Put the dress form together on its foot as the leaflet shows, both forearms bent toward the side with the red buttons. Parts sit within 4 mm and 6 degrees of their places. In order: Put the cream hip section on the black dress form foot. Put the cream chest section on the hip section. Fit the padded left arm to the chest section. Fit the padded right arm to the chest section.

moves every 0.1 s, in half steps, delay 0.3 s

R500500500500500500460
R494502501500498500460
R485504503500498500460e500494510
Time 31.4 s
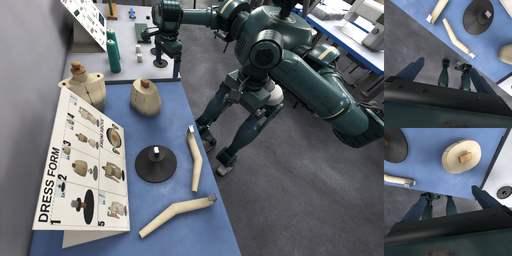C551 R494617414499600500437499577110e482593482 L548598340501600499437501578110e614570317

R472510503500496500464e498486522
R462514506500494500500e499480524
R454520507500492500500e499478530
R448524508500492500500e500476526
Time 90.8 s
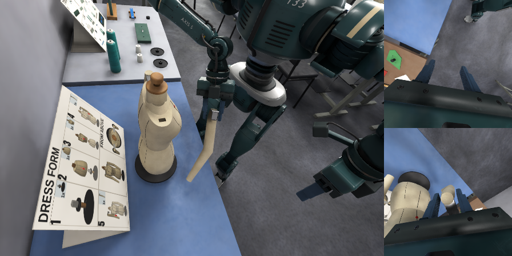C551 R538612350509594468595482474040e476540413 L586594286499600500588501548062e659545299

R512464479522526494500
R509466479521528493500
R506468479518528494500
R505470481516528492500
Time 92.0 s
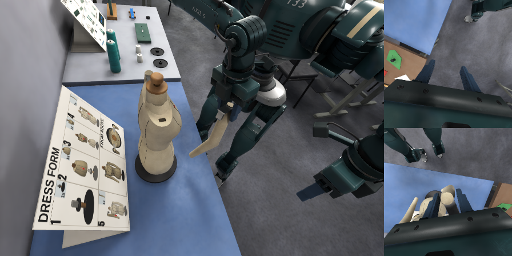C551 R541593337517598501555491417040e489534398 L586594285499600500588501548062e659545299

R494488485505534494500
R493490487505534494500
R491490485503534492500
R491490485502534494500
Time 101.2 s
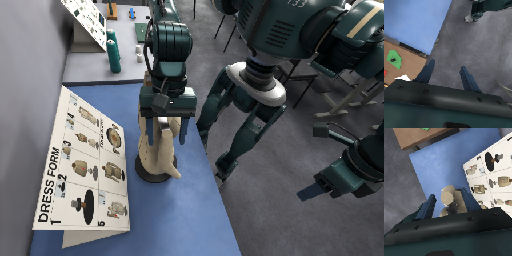C551 R501594310504594467401499486062e486531401 L586594285499600500588501548062e659544299

R506454502
R512444504503500500500
R525438510
R540440514503500500500e513456503
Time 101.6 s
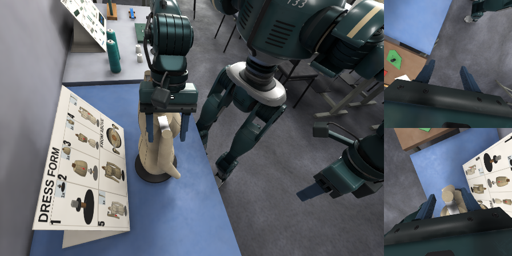C551 R502588310503594467401499487062e486528402 L586594285499600500588501548062e659544299

R555452520504500501500
R566470526506500502500
R566484542507500501500
R557494557510500500500
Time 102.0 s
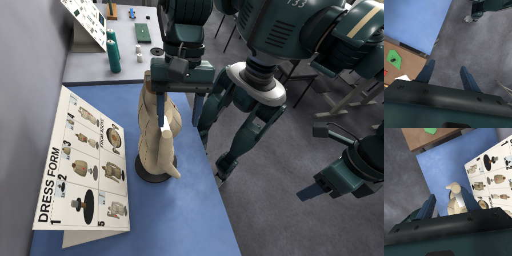C551 R512575314503595470401499487062e489520403 L586594286499600500588501548062e659544299

R541498570512500501500e493472525
R528502578513500500500e487474533
R516502581513500500500e480480538
R504504582512500501500e477484543
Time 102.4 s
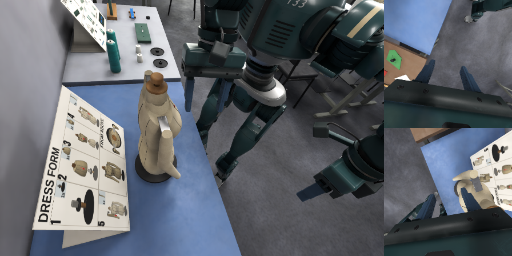C551 R523574327502597477401499487062e489514406 L586594286499600500588501548062e659544299

R496508583510498500500e473488547
R488510584510498500500e472492552
R478508580510500500500
R473508577510500500500
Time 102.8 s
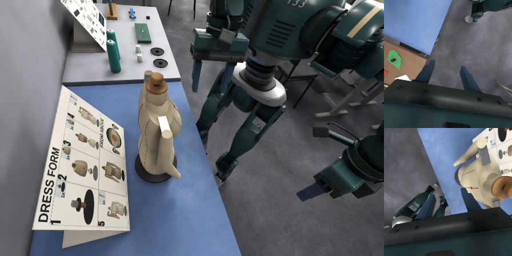C551 R524575343501599483401499486062e484510415 L586594285499600500588501548062e659544299

R467508575507500501500
R464510576507500501500
R459510575507500501500e477504571
R457508571507500501500e481504574
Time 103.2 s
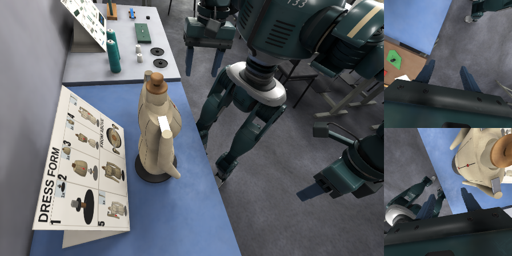C551 R518577362501599489401500486062e478510428 L586594285499600500588501548062e659544299

R457508568e483510573
R456510570504500501500
R453510570504500501500
R453510567504500501500
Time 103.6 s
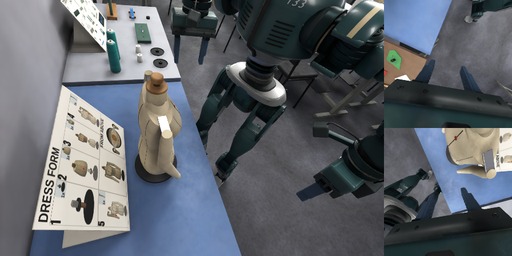C551 R510579375501600493401500486062e473512444 L586594285499600500588501548062e659545299

R452510564504500501500
R451510566504500501500e503520578
R451510566504500501500
R454508563504500501500
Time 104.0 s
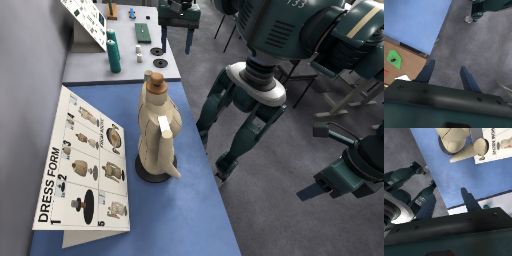C551 R500581390501600495401500486062e471517462 L586594285499600500588501548062e659545299

R457508558
R462508549
R468506538502500501500
R477506530504500501500
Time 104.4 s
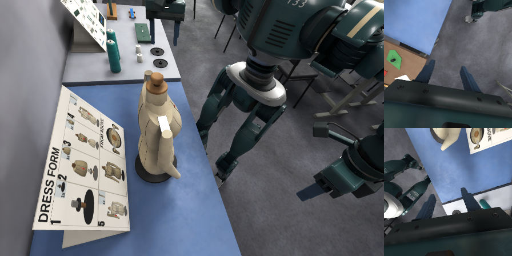C551 R490583404500600498401500486062e473523478 L586594286499600500588501548062e659544299

R488504516
hold
hold
hold
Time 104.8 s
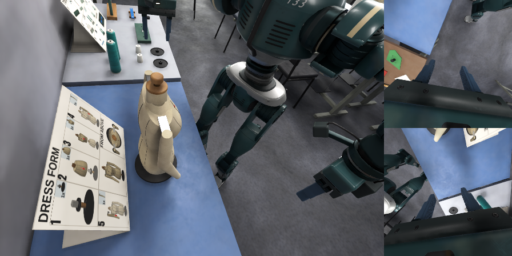C551 R485584410500600499401500486062e475527485 L586594286499600500588501548062e659544299

hold
hold
hold
hold
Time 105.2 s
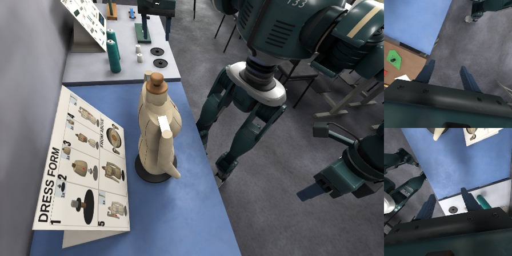C551 R485584410500600500401500486062e475527485 L586594286499600500588501548062e659544299

hold
hold
hold
hold
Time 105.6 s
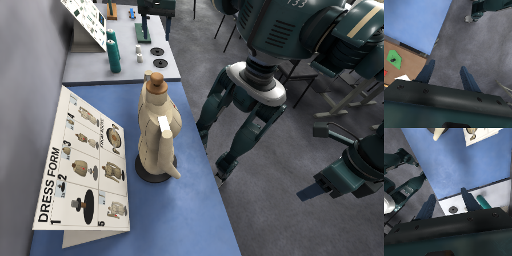C551 R485584410500600500401500486062e475527485 L586594285499600500588501548062e659544299

done
